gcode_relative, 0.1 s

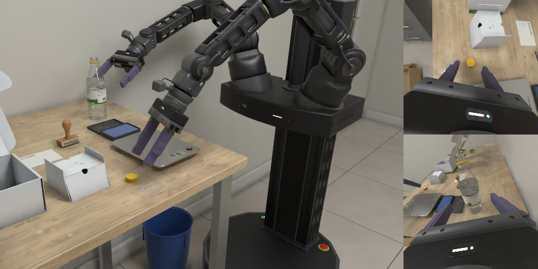R 474 -453 120, 88 23 -42, 25 -97 0, 108. L 698 -6 64, 55 -17 -82, -30 -95 0, 63. Camera 1304 722 535, -69 -61 -40, -67 74 4

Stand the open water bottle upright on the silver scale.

T1 G91 G1 X14.3 Y3.4 Z-7.0 A0.1 B-0.1 C0.1 S95.7
T2 G91 G1 X7.3 Y-2.7 Z-9.6 A-0.2 B0.1 C0.0 S50.3
